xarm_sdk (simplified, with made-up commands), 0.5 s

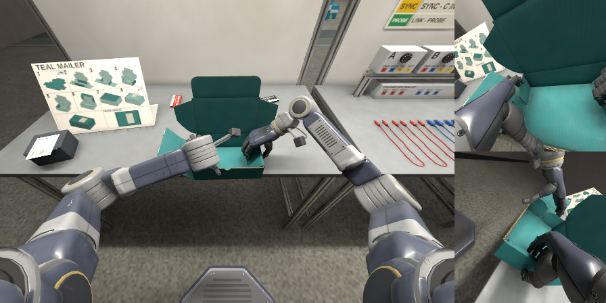R 519 -111 904, 0 1 -100, -2 100 1, 37, tips 15 22 124, 21 75 125, 4 74 124, -13 73 122, -27 73 109. L 495 70 928, 18 -16 -97, -85 -51 -7, 96, tips 16 36 106, 21 -129 107, 4 -130 108, -13 -131 104, -31 -125 84. Base. Head 0 49. Camera 111 0 1400, 66 0 -75, 0 -100 0
right.set_servo_cartesian([519.5, -111.4, 903.7, 179.2, 0.2, -178.8])
right.set_gripper_position(329)
right.move_thumb(15.3, 22.3, 123.5)
right.move_index(21.0, 74.6, 125.3)
right.move_middle(3.7, 74.4, 124.4)
right.move_ring(-12.5, 72.6, 121.9)
right.move_little(-27.3, 73.5, 109.4)
left.set_servo_cartesian([494.6, 69.8, 927.9, -175.8, -13.1, -59.9])
left.set_gripper_position(850)
left.move_thumb(15.6, 36.2, 105.9)
left.move_index(20.8, -129.5, 107.3)
left.move_middle(4.4, -129.9, 108.0)
left.move_ring(-12.6, -130.7, 104.3)
left.move_little(-30.7, -124.8, 83.6)
base.move(0.0, 0.0, 0.0)
head.move(0.1, 48.7)

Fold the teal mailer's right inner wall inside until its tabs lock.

right.set_servo_cartesian([520.3, -117.4, 890.3, 189.0, -0.1, -178.9])
right.set_gripper_position(237)
right.move_thumb(15.5, 27.0, 123.4)
right.move_index(21.0, 68.7, 124.8)
right.move_middle(3.7, 68.6, 124.4)
right.move_ring(-12.5, 69.7, 121.9)
right.move_little(-27.4, 68.5, 109.4)
left.set_servo_cartesian([495.4, 69.5, 925.8, -175.9, -13.0, -59.9])
left.move_thumb(15.3, 36.2, 105.8)
left.move_middle(3.6, -127.9, 109.1)
left.move_ring(-12.3, -130.8, 105.1)
left.move_little(-30.6, -124.8, 84.5)
base.move(0.0, -0.1, 0.0)
head.move(0.0, 48.7)
